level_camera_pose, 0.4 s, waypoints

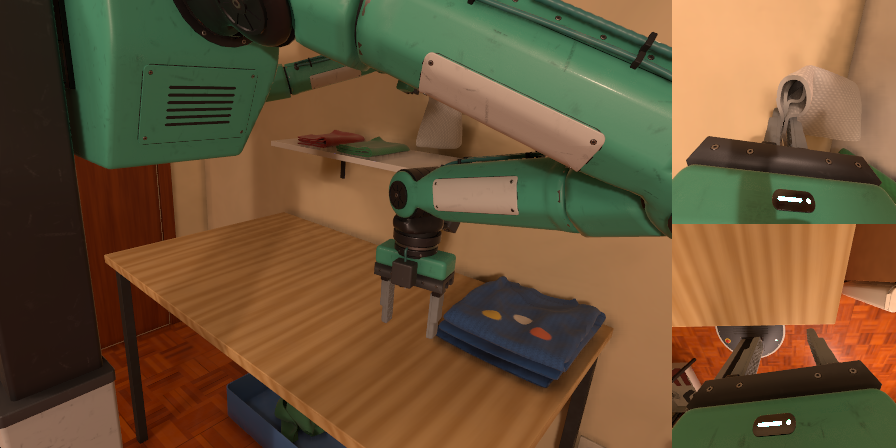R 130 362 621, 1 100 0, 83 -1 -56, 66. L 284 13 1314, 80 32 51, -27 95 -17, 10. Base. Camera 584, 1 32 95, 100 -4 0
R532590405501600500583499444066 L571503579580532551473595483010 B500500500

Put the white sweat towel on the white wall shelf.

L577510585582532547472595484006
